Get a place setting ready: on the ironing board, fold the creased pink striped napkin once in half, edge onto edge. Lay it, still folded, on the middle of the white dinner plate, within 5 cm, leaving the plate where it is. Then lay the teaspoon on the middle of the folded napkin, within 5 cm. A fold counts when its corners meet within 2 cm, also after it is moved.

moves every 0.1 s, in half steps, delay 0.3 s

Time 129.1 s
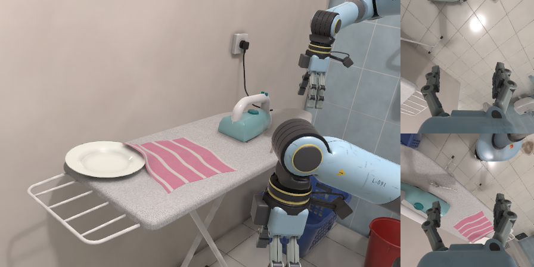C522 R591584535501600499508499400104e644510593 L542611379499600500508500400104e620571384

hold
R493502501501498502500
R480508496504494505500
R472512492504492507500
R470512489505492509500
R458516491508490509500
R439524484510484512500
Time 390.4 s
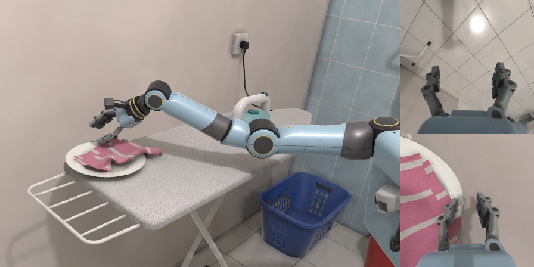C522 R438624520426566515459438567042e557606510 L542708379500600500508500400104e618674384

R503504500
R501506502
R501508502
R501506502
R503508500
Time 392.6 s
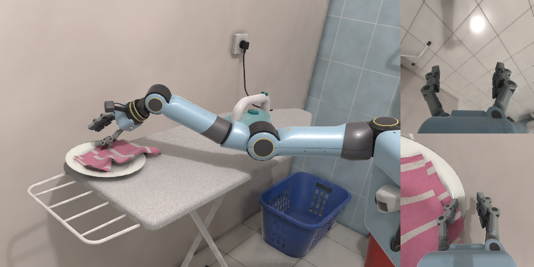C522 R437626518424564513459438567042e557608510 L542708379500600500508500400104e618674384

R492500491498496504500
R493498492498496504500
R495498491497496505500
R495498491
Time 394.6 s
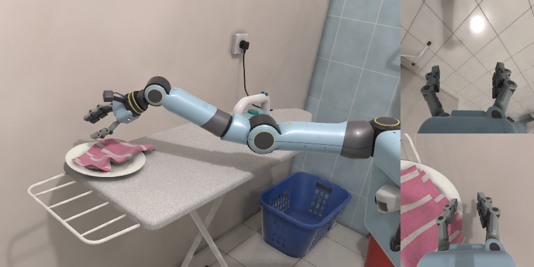C522 R438615518425565513461441570055e556603509 L542708379500600501508501400104e618674384

R566522573504524480532
R553518558503518485500
R532510531502512490500
R515504514
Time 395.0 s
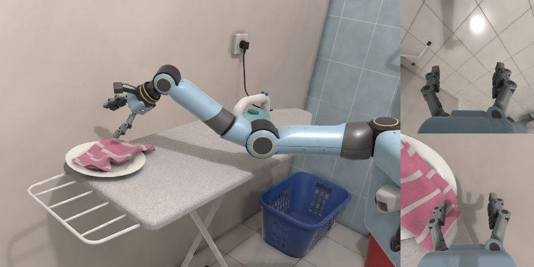C522 R449617530436573524464444575099e557610513 L542708379500600500508500400104e618674384

hold
hold
hold
R500494500 L500494500
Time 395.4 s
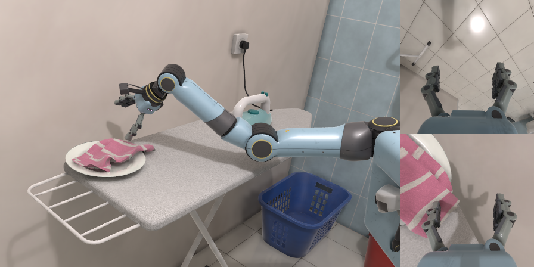C522 R453618534440575527466445576104e558612515 L542708379500600500508500400104e618674384

R502478499e503478500 L500480500e500482500
R503458500e506456500 L498462501e500462500
R503440500e508438501 L500446500e500448500
R503442500498500501500e507434499 L500444500e500450500
R500448500e507438499 L500448500e502452499
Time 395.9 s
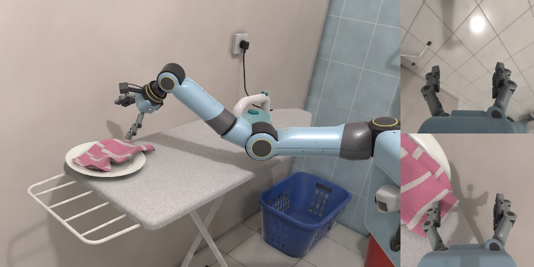C522 R453614534440575527466445576104e558607515 L542704379500600500508500400104e618671384

R500454500e507442499 L500454500e503452500
R502458499e507444499 L502458499e504452499
R502458499e507442499 L502458499e504452499
R500460500e507442499 L502458499e504452499
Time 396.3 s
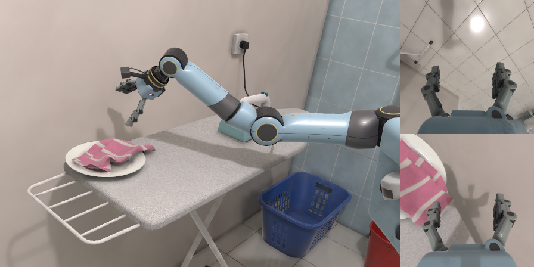C522 R453603534440575527466445577104e559594515 L542694379500600500508500400104e618661384

R500470500502500499500e507448499 L503466500e506454500
Re507468499 Le506468500
hold
hold
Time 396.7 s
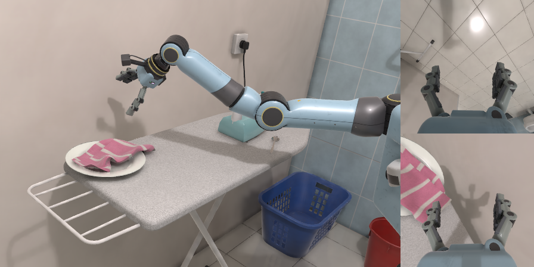C522 R453595534440575527466445577104e561583514 L542686379500600500508500400104e618651384

hold
hold
hold
R500498500526466488490
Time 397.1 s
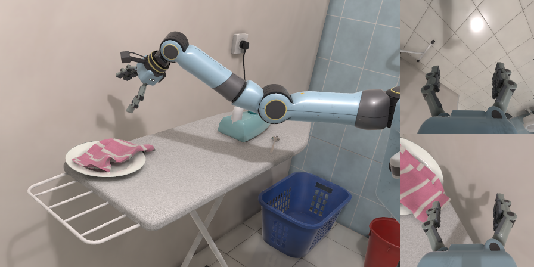C522 R453596534440575527466445576104e561582514 L542686379500600500508500400104e619649384

R500498500553434475479
R500498500566414469500
R502498499567414468476
R501498502569414469500
